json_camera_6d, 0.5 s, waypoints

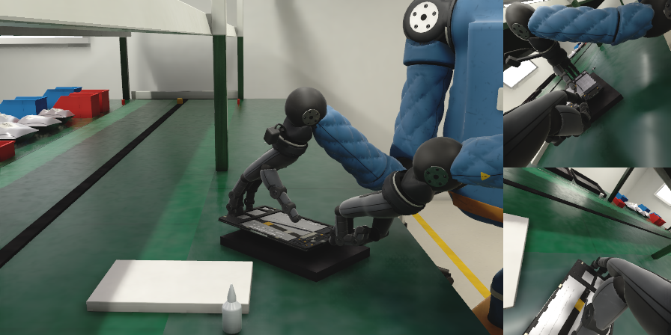R 23 92 1010, 8 99 7, -71 1 70, 96, tips 17 -28 115, 31 120 114, 6 121 115, -19 121 112. L 171 142 863, -10 94 33, 68 31 -66, 0, tips 35 -77 95, 29 -110 121, 6 -40 65, -13 -37 59. Camera 380, -1 -97 -23
{"right": {"position": [0.023, 0.092, 1.010], "rotation": [-0.698, 0.109, -0.708, -0.711, 0.009, 0.703], "gripper": 0.096, "thumb": [0.017, -0.028, 0.115], "index": [0.031, 0.120, 0.114], "middle": [0.006, 0.121, 0.115], "ring": [-0.019, 0.121, 0.112]}, "left": {"position": [0.171, 0.142, 0.863], "rotation": [0.726, -0.158, 0.670, 0.680, 0.310, -0.664], "gripper": 0.000, "thumb": [0.035, -0.077, 0.095], "index": [0.029, -0.110, 0.121], "middle": [0.006, -0.040, 0.065], "ring": [-0.013, -0.037, 0.059]}}

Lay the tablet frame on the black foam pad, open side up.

{"right": {"position": [0.034, 0.118, 1.021], "rotation": [-0.714, 0.113, -0.691, -0.694, 0.010, 0.720], "gripper": 0.096, "thumb": [0.016, -0.029, 0.115], "index": [0.030, 0.113, 0.117], "middle": [0.006, 0.117, 0.117], "ring": [-0.020, 0.119, 0.113]}, "left": {"position": [0.173, 0.163, 0.875], "rotation": [0.747, -0.161, 0.645, 0.659, 0.314, -0.684], "gripper": 0.000, "thumb": [0.035, -0.077, 0.094], "index": [0.031, -0.125, 0.113], "middle": [0.006, -0.040, 0.065], "ring": [-0.013, -0.037, 0.059]}}
